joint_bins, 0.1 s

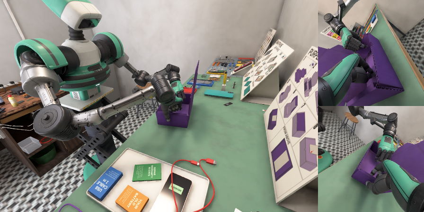R joints 63 32 -48 83 91 -82 -57, 525 -76 43, 0 6 -100, -7 100 6, 6, tips 16 33 123, 15 61 124, 6 48 69, -10 43 58, -22 41 52. L joints 34 25 -24 102 64 -69 -60, 535 63 16, 38 -16 -91, -8 97 -21, 0, tips 7 -46 122, 18 -41 122, 6 -44 74, -10 -41 66, -22 -39 59. Torso joints 229. Base. Camera 696 -570 395, -35 80 -49, 93 36 -8

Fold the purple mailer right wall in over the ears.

128 128 128 128 128 128 128 0 128 129 128 128 128 128 128 128 128 128 128 128 128 128 128 128 128 128 128 128 128 128 0 128 128 128 128 128 128 128 128 128 128 128 128 128 128 128 128 128 128 128
